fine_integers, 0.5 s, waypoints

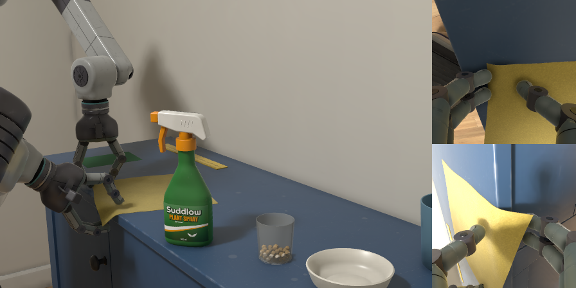R 318 274 799, 53 57 -62, -43 -45 -78, 41, tips 0 -30 145, 12 28 146, -12 28 146. L 232 438 817, 0 0 -100, 87 50 0, 27, tips 0 23 145, 12 -22 146, -12 -22 146. Camera 762 -748 1191, -21 95 -23, 98 21 -2
31830,27409,79942,-21142,8349,-4011,4078,0,-2964,14521,1152,2824,14623,-1152,2823,14623,23231,43838,81659,-15766,-27157,-16,2742,0,2266,14498,1152,-2176,14648,-1151,-2196,14645

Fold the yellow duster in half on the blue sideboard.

31654,27196,80157,-21146,8351,-4015,2730,0,-2225,14518,1152,2100,14619,-1152,2100,14619,23768,44171,81395,-15763,-27147,14,1370,0,1612,14572,1152,-1329,14641,-1151,-1372,14640
